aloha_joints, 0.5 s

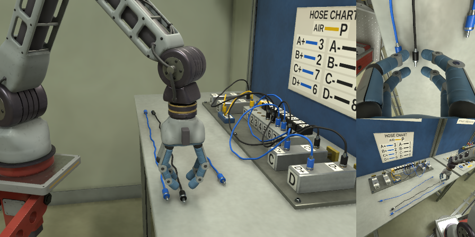R joints 107 26 106 1 48 -35, 156 -510 49, 1 -1 -100, 31 -95 1, 20, tips 18 -18 146, 18 18 146, -18 18 147, -18 -18 146. Torso joints 330. Base. Camera -469 -620 402, 93 18 -32, 19 -98 0
[1.863, 0.461, 1.843, 0.013, 0.834, -0.614, 0.16, 0.018, -0.018, 0.146, 0.018, 0.018, 0.146, -0.018, 0.018, 0.147, -0.018, -0.018, 0.146, 0.330, 0.000, 0.000, 0.000]

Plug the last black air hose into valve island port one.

[1.842, 0.503, 1.889, 0.018, 0.752, -0.608, 0.16, 0.018, -0.018, 0.146, 0.018, 0.018, 0.146, -0.018, 0.018, 0.147, -0.018, -0.018, 0.146, 0.330, 0.000, 0.000, 0.000]
